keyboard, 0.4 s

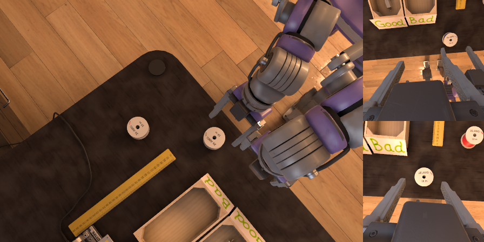R 99 865 159, -34 90 -27, -61 0 79, 74. L 153 752 66, 0 100 0, -63 0 77, 80. Camera 964, 0 98 20, 100 0 0

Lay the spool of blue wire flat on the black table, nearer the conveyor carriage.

R> a13 f46 s10 k5 j7
